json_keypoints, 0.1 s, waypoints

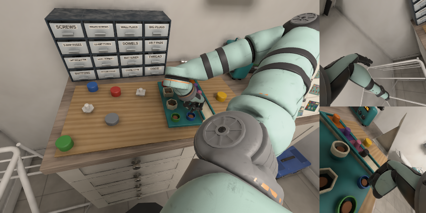R 214 -475 69, 0 0 -100, -62 -78 0, 0, tips 17 37 67, 14 41 105, 5 37 63. L 480 202 369, 0 0 -100, -100 0 0, 81, tips 13 10 103, 18 -89 104, 3 -90 105. Base. Head -52 42. Camera 94 -67 490, 39 -58 -71, -78 -62 8
{"right": {"points": [213.5, -475.1, 189.3, 220.1, -467.2, 69.3, 207.6, -482.9, 69.3], "thumb": [17.5, 37.3, 67.4], "index": [14.3, 41.3, 104.7], "middle": [5.2, 36.5, 62.8]}, "left": {"points": [480.5, 201.4, 489.1, 430.2, 201.4, 369.1, 530.8, 201.6, 369.1], "thumb": [12.7, 10.3, 103.3], "index": [17.8, -89.0, 104.3], "middle": [3.4, -89.5, 105.2]}, "base": [0.0, 0.0, 0.000], "head": [-0.899, 0.738]}

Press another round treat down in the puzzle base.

{"right": {"points": [213.7, -475.2, 193.0, 220.1, -467.4, 73.0, 207.7, -483.1, 73.0], "thumb": [17.5, 37.5, 67.4], "index": [14.3, 38.3, 103.7], "middle": [5.2, 35.9, 62.6]}, "left": {"points": [480.5, 202.0, 489.1, 430.0, 201.9, 369.1, 530.6, 202.0, 369.0]}, "head": [-0.897, 0.737]}
